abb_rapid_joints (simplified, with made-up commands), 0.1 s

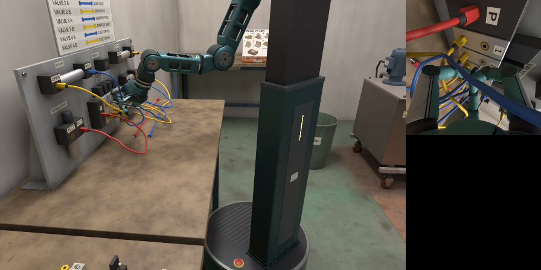R joints -73 19 81 -10 -77 66, 344 468 952, 81 30 -50, 55 -14 82, 7, tips 0 -15 136, 4 2 129, -14 8 136. Torso joints 795. Base. Camera -690 864 1290, 71 -56 -42, -62 -78 -2
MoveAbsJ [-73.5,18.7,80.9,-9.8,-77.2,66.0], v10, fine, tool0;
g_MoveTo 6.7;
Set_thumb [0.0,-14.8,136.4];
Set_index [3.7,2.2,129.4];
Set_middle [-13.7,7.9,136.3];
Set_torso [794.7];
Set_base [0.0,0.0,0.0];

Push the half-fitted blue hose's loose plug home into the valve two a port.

MoveAbsJ [-74.0,19.8,79.8,-10.0,-78.2,67.1], v50, fine, tool0;
g_MoveTo 0.0;
Set_thumb [0.0,-6.4,130.8];
Set_index [1.9,1.0,128.7];
Set_middle [-2.6,-0.7,127.5];
Set_base [-0.1,0.0,0.0];
